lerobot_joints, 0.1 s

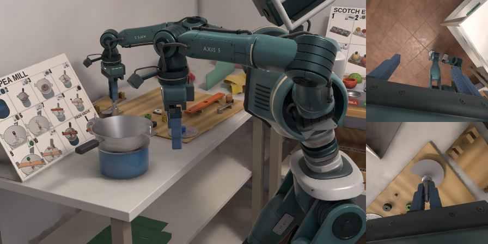R joints 100 54 -112 48 -76 83 -28, 538 -531 946, 0 0 -100, 34 -94 0, 10. L joints -20 127 37 108 127 -89 37, 382 303 1136, 0 0 -100, 0 -100 0, 110. Torso joints 380. Base. Camera 469 1555 1658, -8 -93 -37, -100 9 -3
{"right_j1.pos": 100.1, "right_j2.pos": 54.2, "right_j3.pos": -112.2, "right_j4.pos": 48.1, "right_j5.pos": -76.4, "right_j6.pos": 83.4, "right_j7.pos": -27.9, "right_grip.pos": 9, "left_j1.pos": -19.8, "left_j2.pos": 127.1, "left_j3.pos": 37.0, "left_j4.pos": 108.5, "left_j5.pos": 126.5, "left_j6.pos": -89.5, "left_j7.pos": 36.7, "left_grip.pos": 100, "t1.pos": 380.1, "forward.pos": 0.0, "left.pos": 0.0, "turn_left.pos": 0.0}

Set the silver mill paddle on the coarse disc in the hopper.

{"right_j1.pos": 100.1, "right_j2.pos": 54.2, "right_j3.pos": -112.2, "right_j4.pos": 48.1, "right_j5.pos": -76.4, "right_j6.pos": 83.4, "right_j7.pos": -27.9, "right_grip.pos": 0, "left_j1.pos": -19.8, "left_j2.pos": 127.1, "left_j3.pos": 37.0, "left_j4.pos": 108.4, "left_j5.pos": 126.5, "left_j6.pos": -89.5, "left_j7.pos": 36.7, "left_grip.pos": 100, "t1.pos": 380.2, "forward.pos": 0.0, "left.pos": 0.0, "turn_left.pos": 0.0}
